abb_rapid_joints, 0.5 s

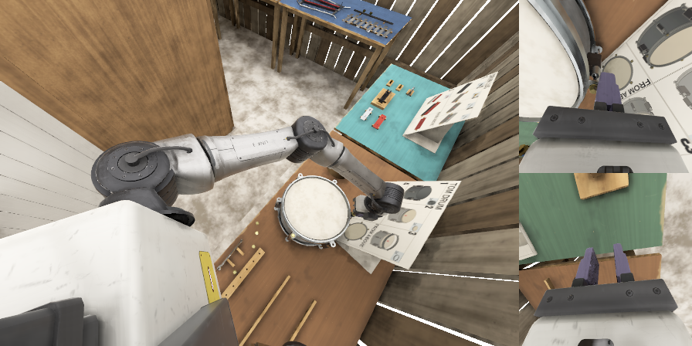R joints 26 1 -147 126 -147 95 -51, -151 -108 133, -27 -24 -93, -45 89 -9, 27. L joints 72 13 -101 59 -99 68 108, 608 78 176, 0 0 -100, 85 -53 0, 0. Torso joints 761. Base. Head 70 64. Camera 182 58 869, 15 41 -90, 94 -35 0
T_ROB_R: MoveAbsJ [25.8,1.0,-146.8,126.0,-146.7,94.7,-50.5], vmax, fine, tool0;
T_ROB_R: g_MoveTo 27.0;
T_ROB_L: MoveAbsJ [71.6,12.8,-101.3,59.3,-98.5,67.9,107.8], vmax, fine, tool0;
T_ROB_L: g_MoveTo 0.0;
Set_torso [760.6];
Set_base [0.0,0.0,0.0];
Set_head [69.6,64.2];

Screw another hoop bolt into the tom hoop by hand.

T_ROB_R: MoveAbsJ [25.9,1.0,-146.8,126.0,-146.7,94.7,-50.5], vmax, fine, tool0;
T_ROB_L: MoveAbsJ [71.5,10.5,-101.7,61.3,-99.6,68.5,112.2], vmax, fine, tool0;
Set_base [0.0,0.2,0.0];
